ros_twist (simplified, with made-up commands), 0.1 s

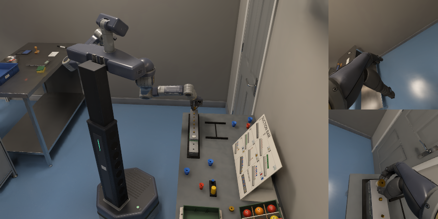R 462 -343 936, 0 0 -100, 100 -5 0, 19, tips 15 29 124, 24 64 125, 6 62 125, -10 40 65, -21 39 59. L 426 451 1184, 0 -1 -100, -82 -57 0, 96, tips 15 12 123, 21 -106 124, 4 -106 125, -13 -107 122, -28 -104 102. Base. Camera -975 -1102 2023, 67 48 -56, 57 -82 -2

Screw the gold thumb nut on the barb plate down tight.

right_twist: {linear: {x: 0.002, y: -0.003, z: -0.005}, angular: {x: 0.00, y: 0.01, z: -1.82}}
right_gripper: {position: 0.003}
right_thumb: {thumb_x: 0.004, thumb_y: 0.015, thumb_z: -0.002}
right_index: {index_x: -0.003, index_y: -0.012, index_z: -0.002}
right_middle: {middle_x: 0.000, middle_y: 0.000, middle_z: 0.000}
right_ring: {ring_x: 0.000, ring_y: 0.000, ring_z: 0.000}
right_little: {little_x: 0.000, little_y: 0.000, little_z: 0.000}
left_twist: {linear: {x: 0.000, y: 0.000, z: 0.000}, angular: {x: 0.00, y: 0.00, z: 0.00}}
left_gripper: {position: 0.096}
left_thumb: {thumb_x: 0.000, thumb_y: 0.000, thumb_z: 0.000}
left_index: {index_x: 0.000, index_y: 0.000, index_z: 0.000}
left_middle: {middle_x: 0.000, middle_y: 0.000, middle_z: 0.000}
left_ring: {ring_x: 0.000, ring_y: 0.000, ring_z: 0.000}
left_little: {little_x: 0.000, little_y: 0.000, little_z: 0.000}
cmd_vel: {linear: {x: 0.000, y: 0.000}, angular: {z: 0.00}}
